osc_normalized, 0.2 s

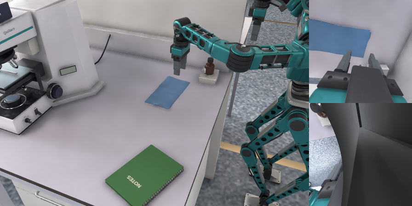R 278 55 209, 0 0 -100, 0 -100 0, 94. L 563 265 73, 0 0 -100, -11 -99 0, 54. Camera 241 1327 716, 31 -73 -60, -92 -39 -1

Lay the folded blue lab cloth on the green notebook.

[0.000, 0.000, 0.000, 0.000, 0.000, 0.000, -1.00, 0.022, -0.013, -0.094, 0.013, 0.005, 0.002, -0.16]
